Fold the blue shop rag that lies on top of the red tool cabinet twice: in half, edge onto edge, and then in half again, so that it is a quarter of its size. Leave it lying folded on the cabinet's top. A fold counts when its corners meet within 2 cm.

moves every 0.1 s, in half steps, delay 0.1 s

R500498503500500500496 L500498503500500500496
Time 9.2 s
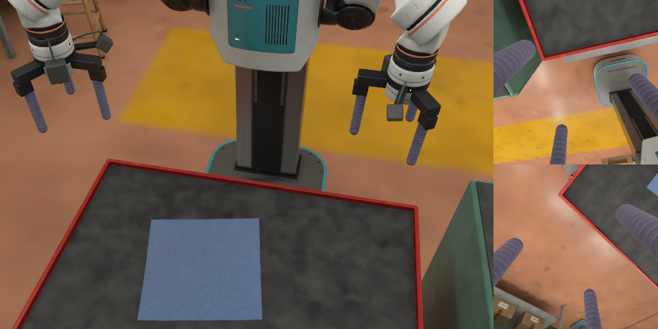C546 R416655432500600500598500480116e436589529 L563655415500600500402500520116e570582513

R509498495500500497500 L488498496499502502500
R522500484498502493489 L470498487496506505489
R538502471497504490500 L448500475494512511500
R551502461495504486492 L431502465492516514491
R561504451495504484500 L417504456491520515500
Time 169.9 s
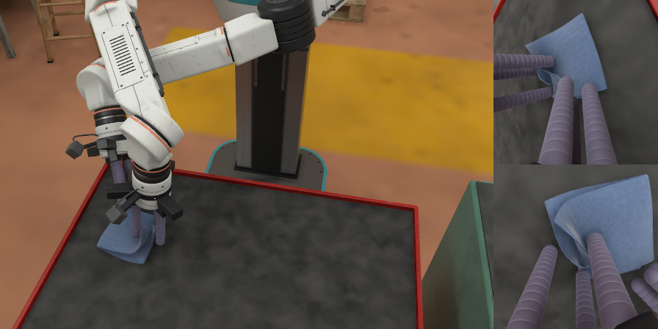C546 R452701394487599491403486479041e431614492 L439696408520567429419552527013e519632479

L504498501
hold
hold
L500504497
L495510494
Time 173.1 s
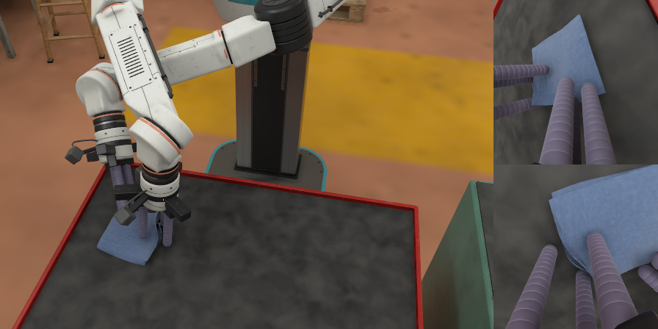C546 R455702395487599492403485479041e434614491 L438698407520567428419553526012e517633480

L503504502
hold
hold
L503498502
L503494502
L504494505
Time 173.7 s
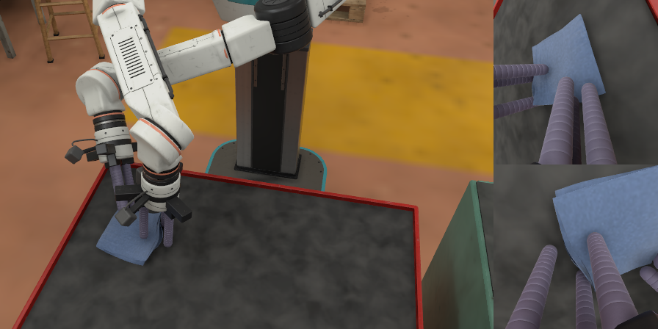C546 R455702394487599492403485479041e434615491 L438698407520567429419552526013e518633480

L504496508
R506502502 L505500506
R503500502 L505504504
R502498501 L503506502
R500496503 L503504502
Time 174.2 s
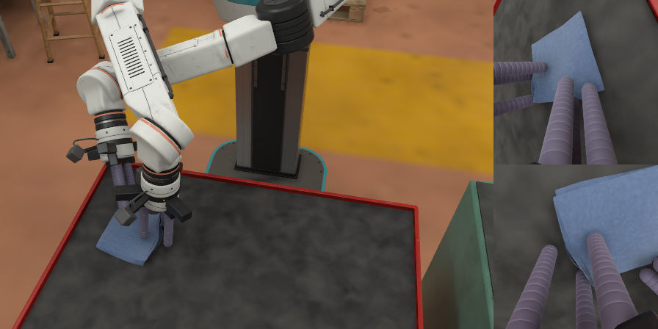C546 R455702394487599492403485479041e433614491 L438699408520567429419552527013e518632479

R497494508
R493496510
R491498508
R494498508
hold
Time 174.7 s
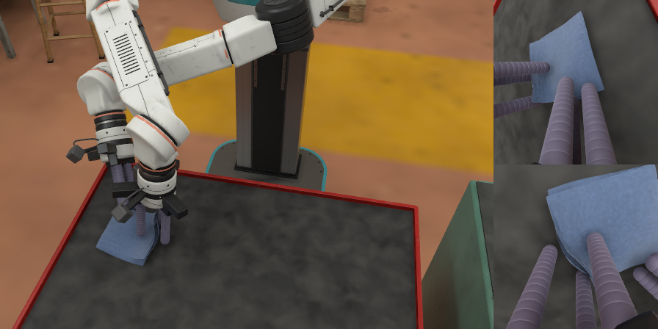C546 R453701396487599491403486479041e431612492 L438699408520567429419552526013e518633479

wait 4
R502500501
hold
hold
hold
R502494501
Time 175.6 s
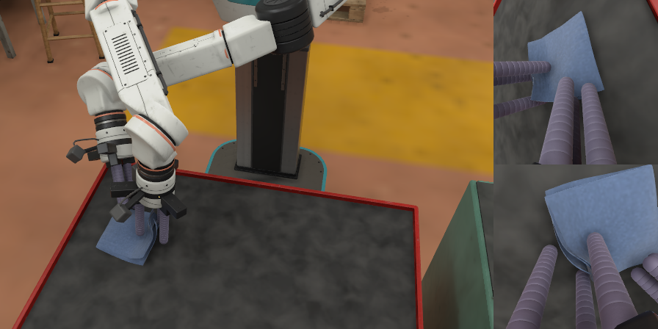C546 R453701396487599491403486479041e430612492 L438699408520567429419552526013e518633480

R502492501
R500492503
R496496505
R494498505
hold
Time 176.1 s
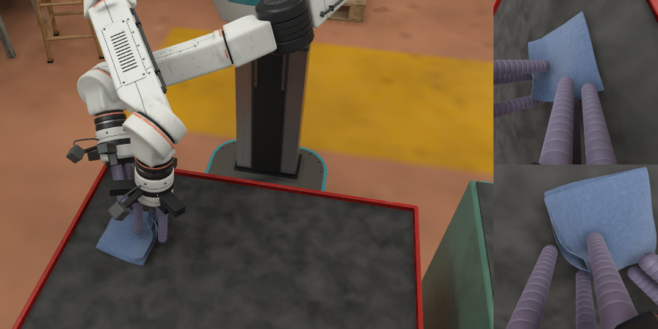C546 R452700396487599491403486479041e429611492 L438699408520567429419552526013e518633479

R499502504
R502506504
R503506502
R504504501
R503504502
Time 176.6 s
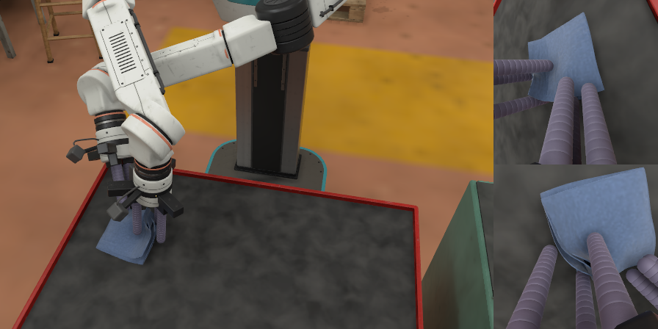C546 R452701396487599491403485479041e429612492 L438699408520567429419552526013e518633479

hold
hold
R504506501
R507506500
R511506499
R514506498
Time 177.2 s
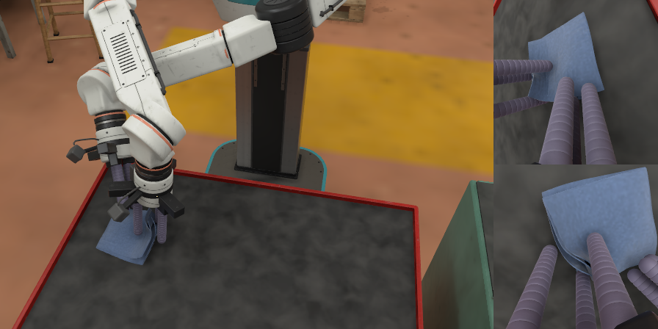C546 R452701396487599491403486479041e430612492 L438699408520567429419552526013e518633479

R517506498
R517506498
R513506500
hold
hold
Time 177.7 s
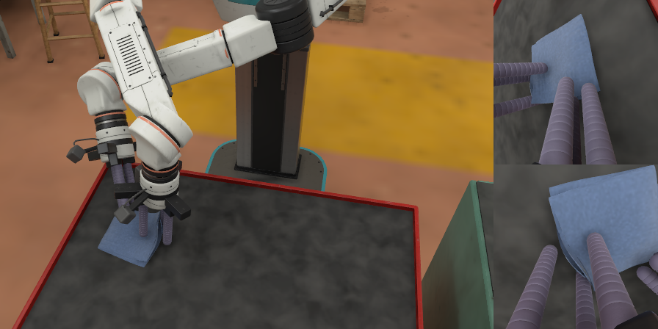C546 R455701395487599491403485479041e432613491 L438699408520567429419552526013e518633479

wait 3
R503500502
R503494502
R508490499
R517488498
R524490498
R526490495
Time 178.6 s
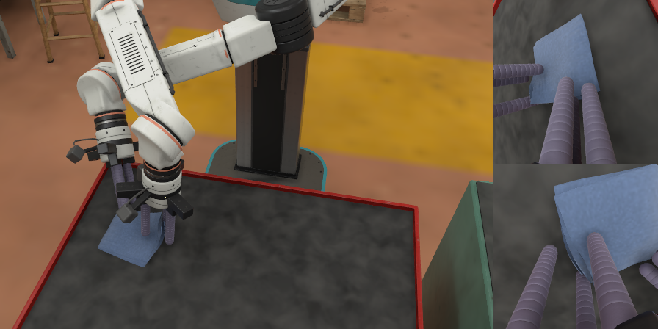C546 R456700395487599491403486479041e434612491 L438699408520567429419552526013e518633479

R530488493
R530482493
R525470491
R515460487
R505456481
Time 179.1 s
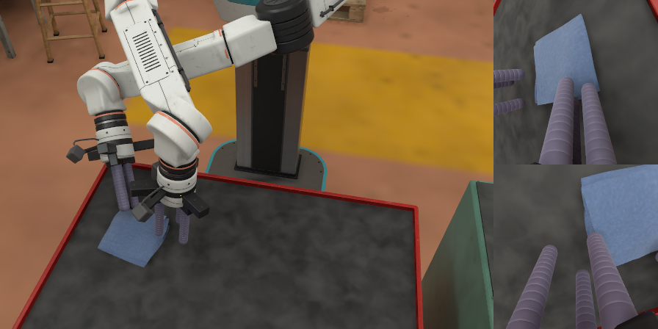C546 R463696392487599491403485479041e440613490 L438699408520567429419552526013e518633480

R495458481
R496474489
hold
hold
R499498504
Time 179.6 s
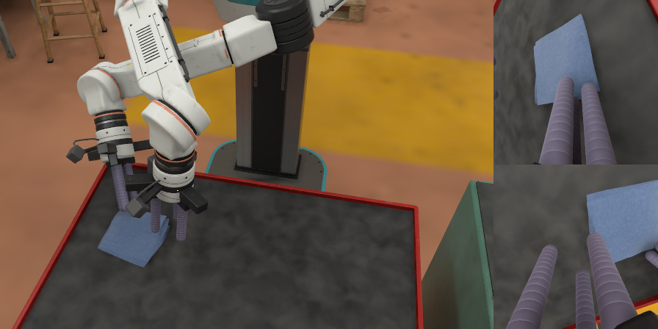C546 R463688388487599491403486479041e447615489 L438699408520567429419552526013e518632479

hold
hold
R501498506
R500498507
hold
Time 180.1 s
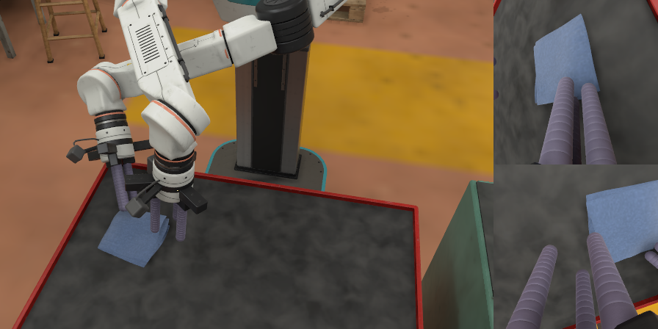C546 R463688388487599491403486479041e446614489 L438699408520567429419552526013e518632479

hold
hold
L503496502
L504490505
L512484517e515496491
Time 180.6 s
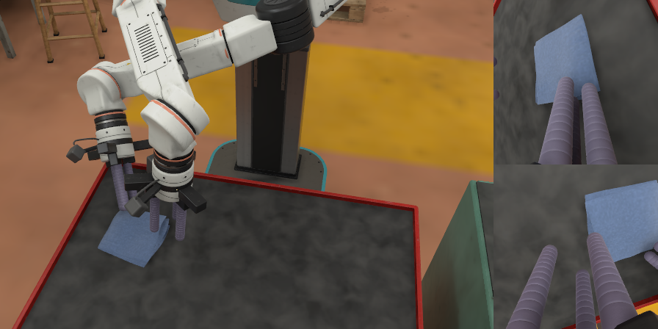C546 R463688388487599491403486479041e446614489 L438698408520567429419552527013e518632479

Re508516496 L520482530502502501500e530492480
L524486531504508508500e554486466
L523492526505516516500
L527492521507520520500
L530492523510524523500
